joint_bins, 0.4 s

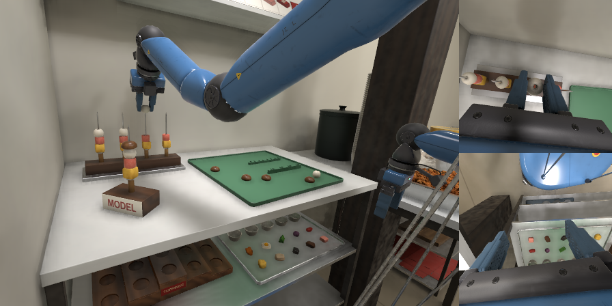R joints 5 -44 141 0 -94 -5, 192 -224 816, 7 0 -100, 0 100 0, 94. L joints 9 50 71 10 -87 165, 793 290 1060, 57 -9 -82, -15 -99 0, 28. Torso joints 657. Camera -2 560 1129, 75 -61 -26, -62 -78 6

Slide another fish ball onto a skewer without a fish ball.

128 128 128 128 128 128 255 128 122 123 128 139 126 60 128
